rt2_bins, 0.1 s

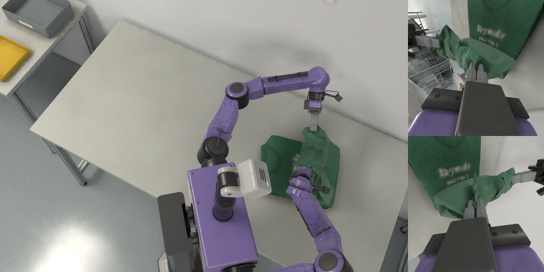R 439 162 1046, 46 55 -69, 17 71 68, 8. L 527 344 1046, -15 -70 -69, 46 57 -68, 6. Base. Camera -94 -371 2582, 9 44 -89, 98 -20 1

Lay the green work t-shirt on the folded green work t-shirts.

0 123 130 123 131 128 128 242 124 130 122 126 130 127 243 128 128 128
